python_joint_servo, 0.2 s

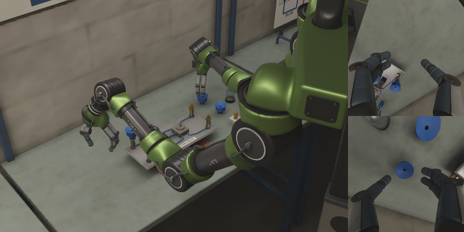R joints 31 35 63 -26 -71 -134, 605 -577 80, -2 6 -100, -28 96 6, 63, tips 0 -41 145, 12 40 146, -12 39 146. L joints -18 37 80 -16 -84 -155, 690 54 206, -7 -1 -100, 98 17 -7, 64, tips 0 41 145, 12 -40 146, -12 -40 146. Torso joints 651. Base. Camera -142 1070 1284, 38 -70 -60, -89 -46 -2
right.servo_j([0.536, 0.602, 1.092, -0.446, -1.231, -2.336])
right.gripper.move(0.063)
right.move_thumb(0.000, -0.041, 0.145)
right.move_index(0.012, 0.040, 0.146)
right.move_middle(-0.012, 0.039, 0.146)
left.servo_j([-0.306, 0.643, 1.396, -0.276, -1.465, -2.711])
left.gripper.move(0.064)
left.move_thumb(0.000, 0.041, 0.145)
left.move_index(0.012, -0.040, 0.146)
left.move_middle(-0.012, -0.040, 0.146)
torso.move(0.651)
base.move(0.000, 0.000, 0.000)

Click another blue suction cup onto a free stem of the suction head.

right.servo_j([0.540, 0.608, 1.042, -0.451, -1.190, -2.319])
right.gripper.move(0.064)
right.move_index(0.012, 0.040, 0.147)
right.move_middle(-0.012, 0.039, 0.147)
